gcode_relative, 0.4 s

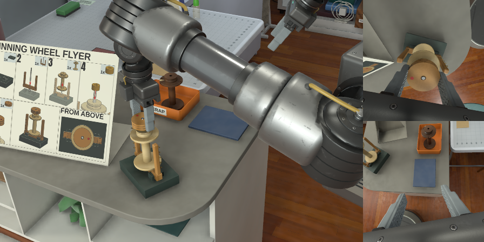R 508 -206 289, 47 28 -84, 50 -86 0, 66. L 617 172 184, -1 0 -100, -98 21 1, 53. Camera -179 813 898, 59 -57 -58, -72 -70 -4

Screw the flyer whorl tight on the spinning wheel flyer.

T2 G91 G1 X0.1 Y0.1 Z-0.1 A-0.1 B-0.1 C-33.7 S43.7
